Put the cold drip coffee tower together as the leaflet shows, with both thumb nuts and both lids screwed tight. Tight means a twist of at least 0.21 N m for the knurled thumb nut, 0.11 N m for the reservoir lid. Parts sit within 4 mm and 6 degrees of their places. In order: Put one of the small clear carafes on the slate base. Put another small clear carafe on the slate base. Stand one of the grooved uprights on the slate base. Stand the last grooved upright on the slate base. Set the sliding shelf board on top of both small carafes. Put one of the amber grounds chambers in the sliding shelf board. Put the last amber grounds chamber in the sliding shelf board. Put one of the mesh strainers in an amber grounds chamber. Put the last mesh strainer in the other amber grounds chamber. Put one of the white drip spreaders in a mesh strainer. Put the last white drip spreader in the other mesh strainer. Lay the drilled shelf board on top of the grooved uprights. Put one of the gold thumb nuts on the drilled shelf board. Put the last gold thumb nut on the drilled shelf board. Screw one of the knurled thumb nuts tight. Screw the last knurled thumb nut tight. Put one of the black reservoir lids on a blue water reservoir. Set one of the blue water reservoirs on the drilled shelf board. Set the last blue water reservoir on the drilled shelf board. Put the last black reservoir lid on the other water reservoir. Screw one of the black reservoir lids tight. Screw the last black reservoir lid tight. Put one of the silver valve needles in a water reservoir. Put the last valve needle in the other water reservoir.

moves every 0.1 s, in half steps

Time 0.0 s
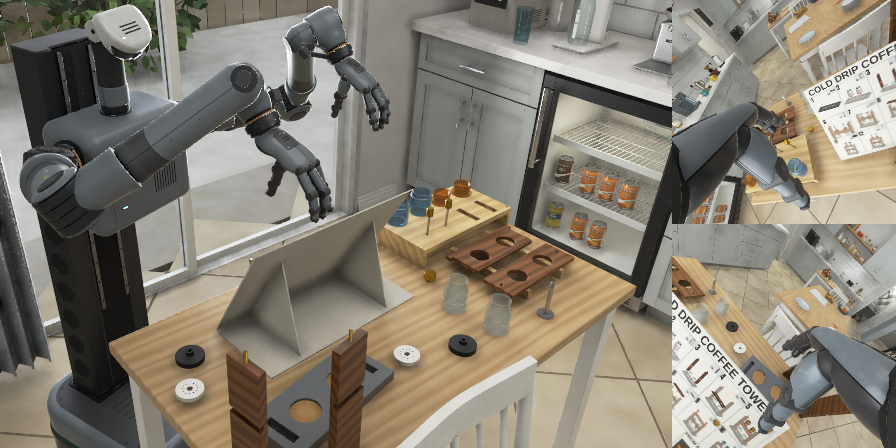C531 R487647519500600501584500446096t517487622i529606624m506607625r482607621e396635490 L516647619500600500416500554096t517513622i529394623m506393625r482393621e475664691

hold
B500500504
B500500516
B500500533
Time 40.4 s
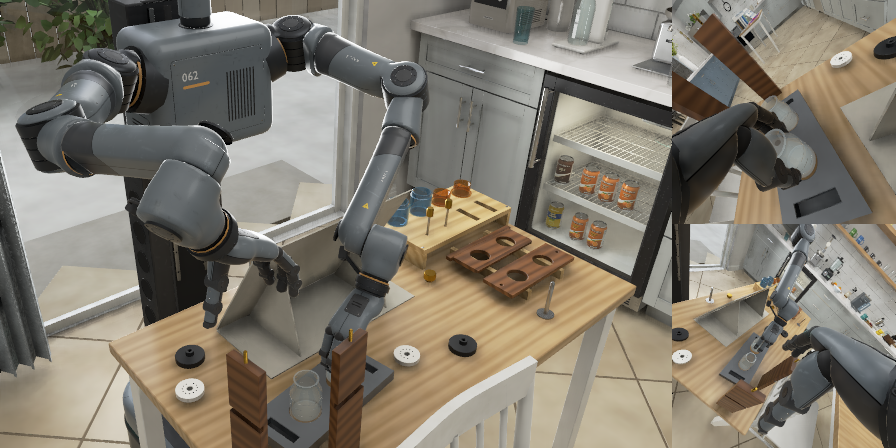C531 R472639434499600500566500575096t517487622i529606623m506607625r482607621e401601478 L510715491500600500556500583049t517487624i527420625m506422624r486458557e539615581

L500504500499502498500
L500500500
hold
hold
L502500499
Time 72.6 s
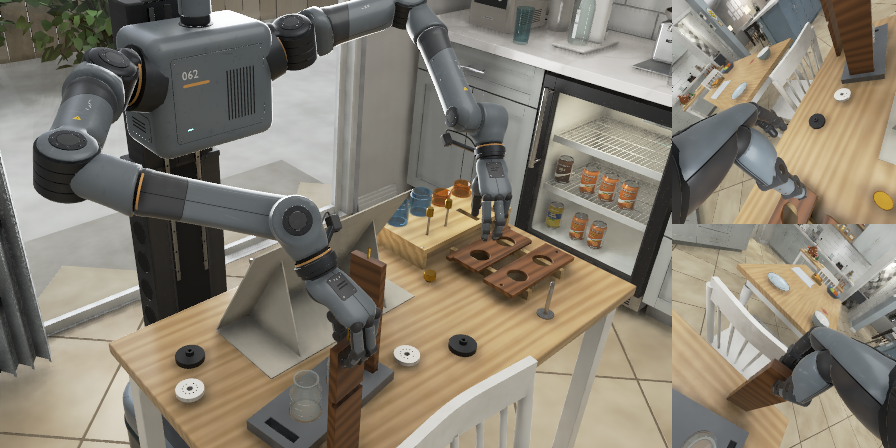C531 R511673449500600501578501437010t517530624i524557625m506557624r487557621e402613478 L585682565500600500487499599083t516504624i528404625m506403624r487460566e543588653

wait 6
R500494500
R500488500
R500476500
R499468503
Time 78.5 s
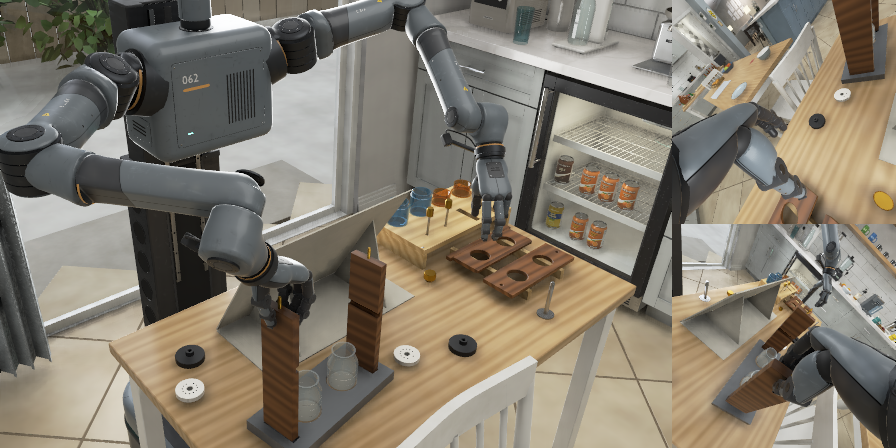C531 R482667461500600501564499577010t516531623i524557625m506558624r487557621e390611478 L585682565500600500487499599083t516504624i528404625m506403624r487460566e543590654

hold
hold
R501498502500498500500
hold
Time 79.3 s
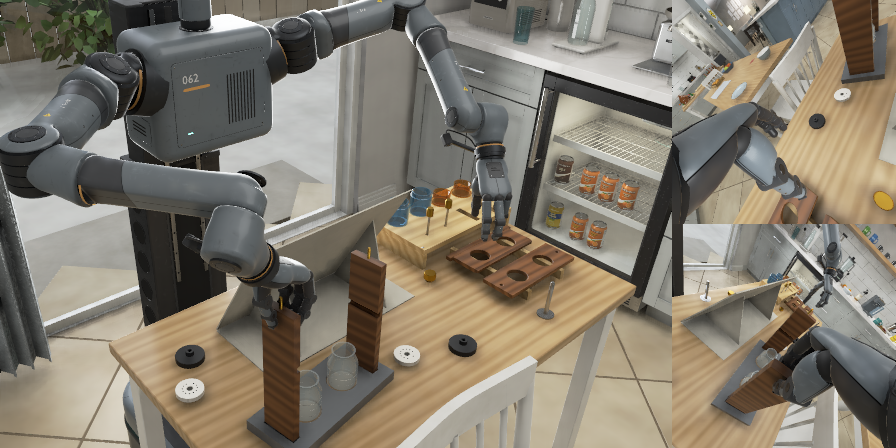C531 R482667461500600501563499577010t516531623i524557625m506558624r487557621e391611478 L585682565500600500487499599083t516504624i528404625m506403624r487460566e543590654

R500502500
R500502500
R498504501
R498504501
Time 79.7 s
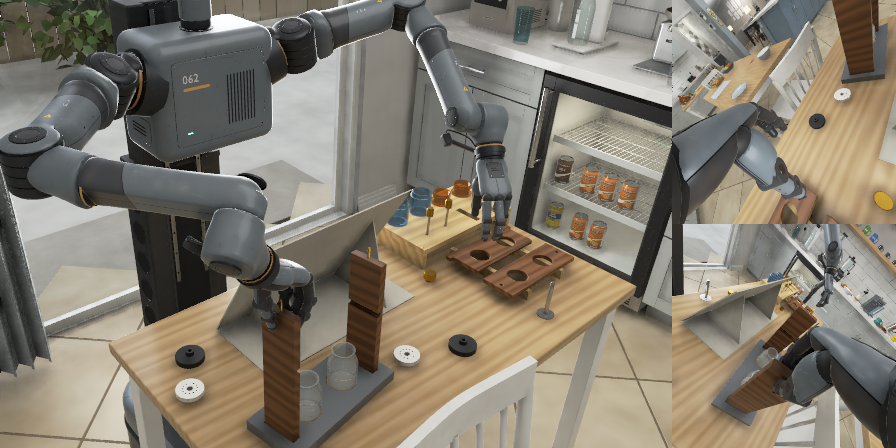C531 R482668461500600501563499577010t516531623i524557625m506558624r487557621e391612478 L585682565500600500487499599083t516504624i528404625m506403624r487460566e543590654

R500504500
R500504500
R501506502
R500506500
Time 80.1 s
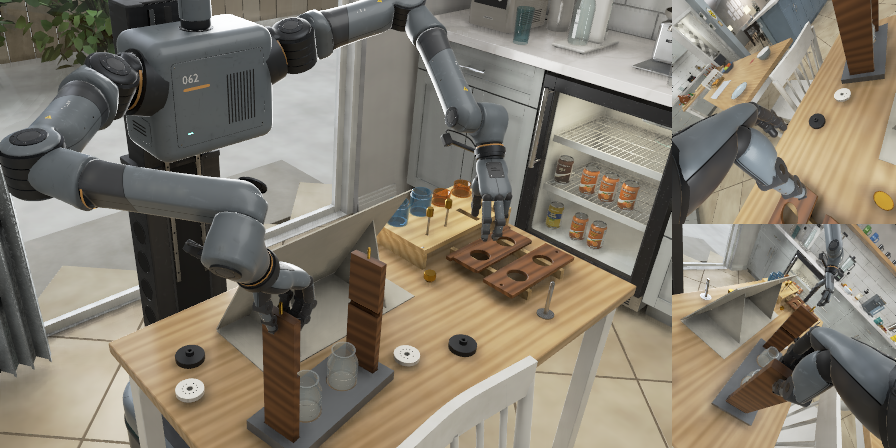C531 R482670461500600501563499577010t516531623i524557625m506558624r487557621e391612478 L585682565500600500487499599083t516504624i528404625m506403624r487460566e543590654

R500506500
R498504501
R499506503
R498506501
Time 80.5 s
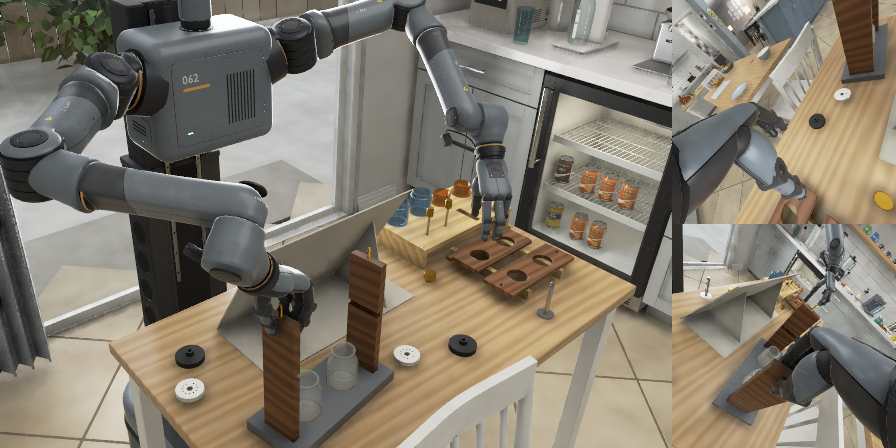C531 R482671461500600501563499577010t516531623i524557625m506558624r487557621e391613478 L585682565500600500487499599083t516504624i528404625m506403624r487460566e543590654

R498504501
R498506501t504531487i498479491m500493497r500494497
R500508500
R500510500
hold
R499500498
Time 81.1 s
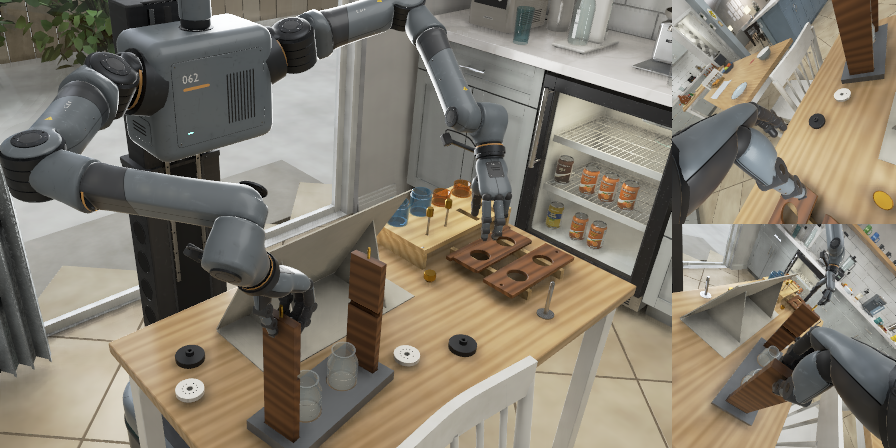C531 R482671461500600501563499577010t516531623i524557625m506557624r487557621e391613478 L585682565500600500487500599083t516504624i528404625m506403624r487460566e543590654

hold
R500500500
hold
hold
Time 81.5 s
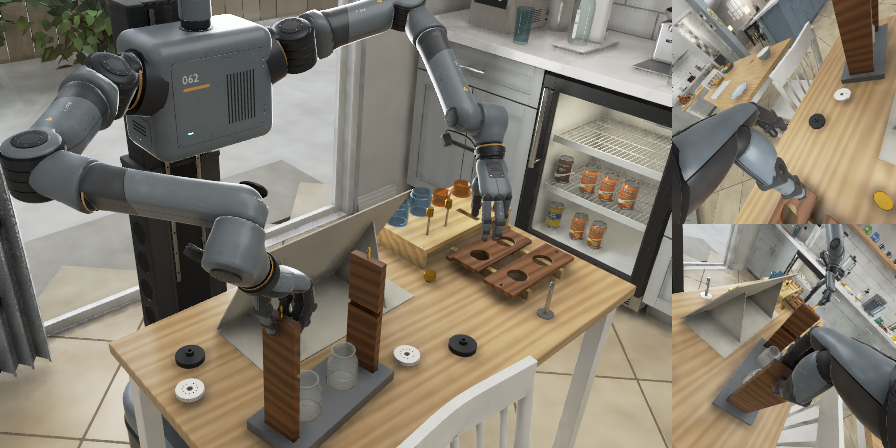C531 R482671461500600501563499577010t516531623i524557625m506558624r487557621e391613478 L585682565500600500487499599083t516504624i528404625m506403624r487460566e543590654

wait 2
Lt501501500i500498500r500500501
Lt501504499i500495500m500497500r500502513
Lt500507498i501493499m500493500r500489539
Lt500508498i501493498m500491500r497454552
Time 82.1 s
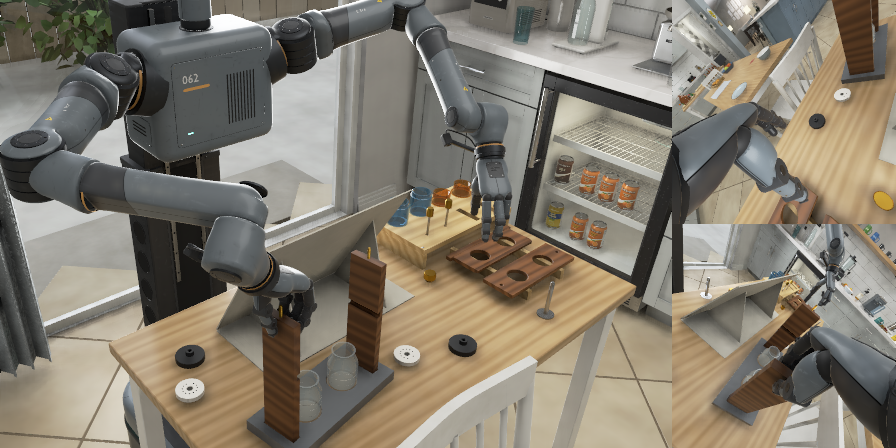C531 R482671461500600501563499577010t516531623i524557625m506558624r487557621e391613478 L585682565500600500487500599094t517508623i529398624m506398625r487458595e543590654

Lm500493500r495436539
Lr495446514
Li500499500r498477500
Rr500495498 Lr499490498
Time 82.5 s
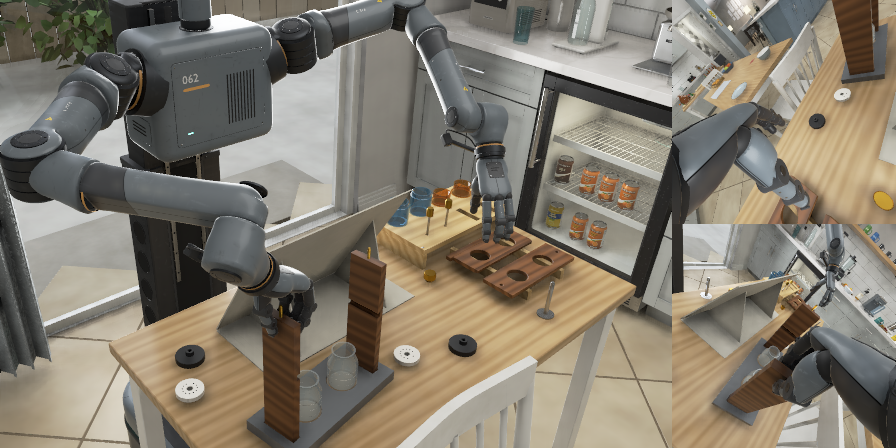C531 R482671461500600501563499577010t516531623i524557625m506558624r487557621e391613478 L585682565500600500487499599096t517513622i529394623m506393625r482398622e543590654

hold
hold
Le500510506
Le500518511
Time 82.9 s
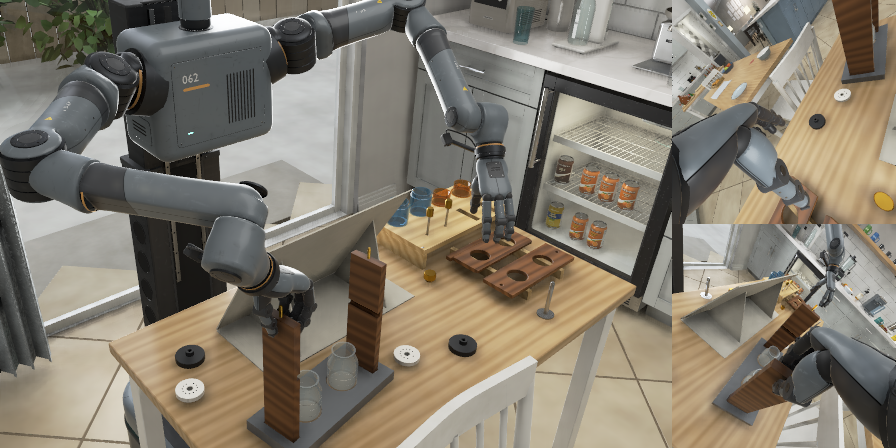C531 R482671461500600501563499577010t516531623i524557625m506558624r487557621e391613478 L585682565500600501487499599096t517513622i529394623m506393625r482393621e543590654

Le498520511
Le498518511
Le498518511
Le499518509
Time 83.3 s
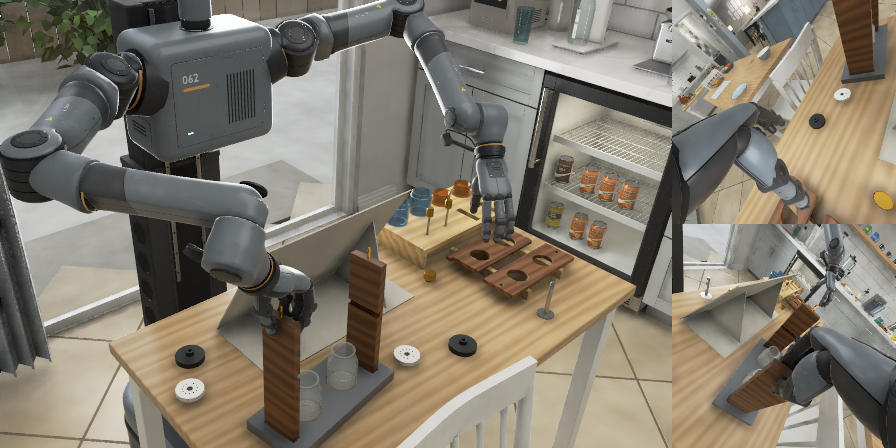C531 R482671461500600501563499577010t516531623i524557625m506558624r487557621e391613478 L585682565500600501487499599096t517513622i529394623m506393625r482393621e542594657

Le499520509
Le499520509
Le499522509
Le496524512
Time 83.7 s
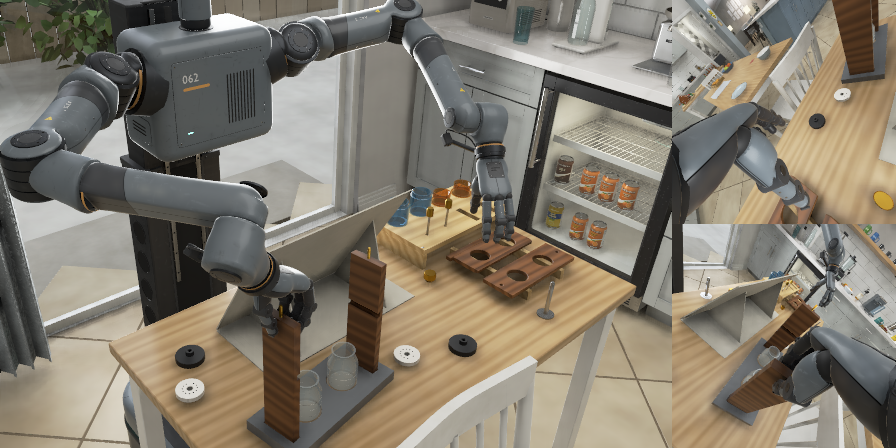C531 R482671461500600501563499577010t516531623i524557625m506558624r487557621e391613478 L585682565500600500486499599096t517513622i529394623m506393625r482393621e542599659

Le496528512
Le496530512
Le496532512
Le497536510
